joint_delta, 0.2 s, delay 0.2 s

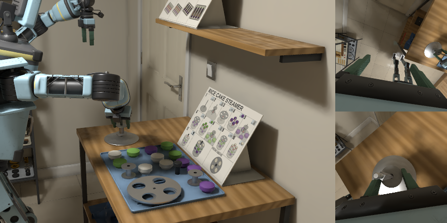R joints 110 41 -114 110 -107 38 24, 494 -104 72, 32 43 -84, 80 -60 0, 55. L joints 134 45 -88 81 -72 115 -140, 480 310 404, 0 0 -100, 0 -100 0, 110. Torso joints 487. Base. Camera -163 -1718 725, 46 83 -32, 88 -48 2

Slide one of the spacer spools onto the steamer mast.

R489499499495486494504495 L500499500499500500500500 B500500500
